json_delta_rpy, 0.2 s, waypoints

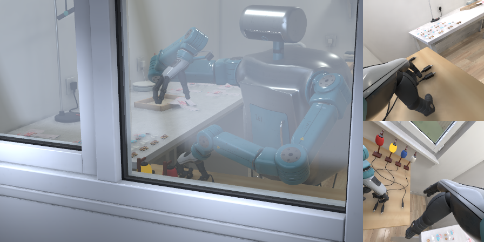R 421 -202 258, 0 0 -100, 100 0 0, 96, tips 15 -12 123, 21 106 124, 4 106 125. L 432 -63 8, -30 -17 -94, -48 87 0, 34, tips 15 -13 110, 15 -81 111, 6 -43 74. Camera 1492 1546 703, -52 -82 -25, -84 54 -1

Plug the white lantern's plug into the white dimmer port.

{"right": {"position": {"x": 0.1, "y": -0.1, "z": 0.1}}, "left": {"position": {"x": -6.3, "y": 8.7, "z": -8.0}, "rotation": {"roll": 0.0, "pitch": -0.1, "yaw": 0.0}, "thumb": {"thumb_x": 0.5, "thumb_y": -0.5, "thumb_z": -0.4}, "index": {"index_x": -0.1, "index_y": -0.1, "index_z": -0.3}, "middle": {"middle_x": 0.0, "middle_y": 0.1, "middle_z": -0.1}}}
